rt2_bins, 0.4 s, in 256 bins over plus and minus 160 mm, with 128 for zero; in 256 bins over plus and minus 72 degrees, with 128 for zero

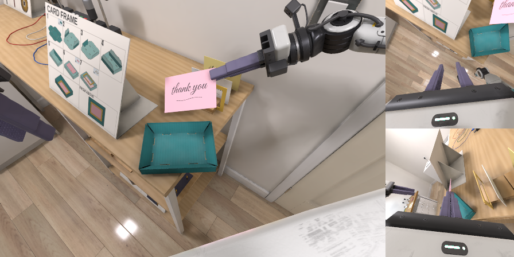R 503 -181 199, 32 84 -44, 34 -54 -77, 1. L 396 200 227, 24 -6 -97, -23 -97 0, 40. Base. Head -16 52. Camera 142 -20 478, 59 -16 -79, -27 -96 0

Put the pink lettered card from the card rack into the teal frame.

0 101 156 79 142 162 134 255 128 128 128 128 128 128 175 128 128 128 128 128
